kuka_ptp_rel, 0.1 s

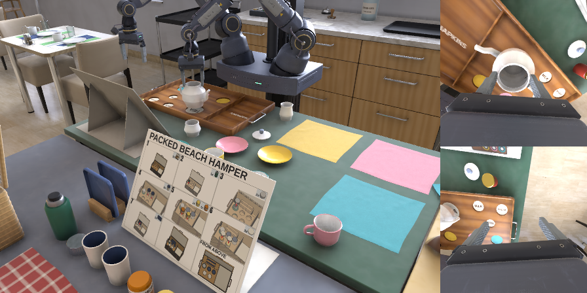R joints 27 26 0 83 -20 63 -29, 461 -458 222, 0 0 -100, 18 -98 0, 110. L joints -55 61 -14 84 -2 50 85, 393 -149 141, 0 0 -100, 61 -80 0, 71. Torso joints 575. Base. Camera 1486 924 711, -66 -56 -51, -63 77 -3

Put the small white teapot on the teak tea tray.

L: PTP_REL {A1 0.03, A2 0.31, A3 0.03, A4 -0.11, A5 0.03, A6 -0.20, A7 0.03}
L: GRIP(61.1)
